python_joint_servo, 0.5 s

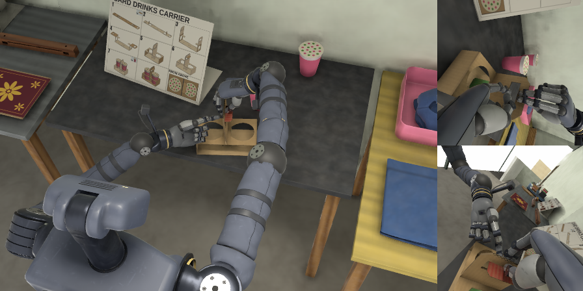R joints 98 5 -124 25 -9 79 93, 671 -31 968, -1 18 -98, -10 98 18, 0, tips 13 43 122, 25 54 125, 10 56 126, -10 43 56, -22 42 51. L joints 32 25 -38 102 53 -30 125, 607 -9 968, 26 -92 31, -74 2 67, 0, tips 33 -78 95, 29 -109 121, 5 -40 64, -10 -38 59, -22 -38 54. Torso joints 620. Base. Camera -233 -377 2104, 55 23 -81, 33 -94 -4
right.servo_j([1.717, 0.088, -2.156, 0.436, -0.152, 1.374, 1.617])
right.gripper.move(0.000)
right.move_thumb(0.013, 0.043, 0.122)
right.move_index(0.025, 0.054, 0.125)
right.move_middle(0.010, 0.056, 0.126)
right.move_ring(-0.010, 0.043, 0.056)
right.move_little(-0.022, 0.042, 0.051)
left.servo_j([0.564, 0.437, -0.662, 1.776, 0.933, -0.531, 2.185])
left.gripper.move(0.000)
left.move_thumb(0.033, -0.078, 0.095)
left.move_index(0.029, -0.109, 0.121)
left.move_middle(0.005, -0.040, 0.064)
left.move_ring(-0.010, -0.038, 0.059)
left.move_little(-0.022, -0.038, 0.054)
torso.move(0.620)
base.move(0.000, 0.000, 0.000)

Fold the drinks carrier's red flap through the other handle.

right.servo_j([1.679, 0.084, -2.091, 0.397, -0.232, 1.393, 1.620])
right.move_thumb(0.019, 0.068, 0.110)
right.move_index(0.021, 0.039, 0.119)
right.move_middle(0.004, 0.039, 0.118)
right.move_ring(-0.011, 0.043, 0.056)
right.move_little(-0.021, 0.041, 0.052)
left.servo_j([0.569, 0.435, -0.664, 1.768, 0.938, -0.531, 2.182])
left.move_thumb(0.032, -0.078, 0.094)
left.move_ring(-0.010, -0.037, 0.059)
left.move_little(-0.022, -0.038, 0.055)
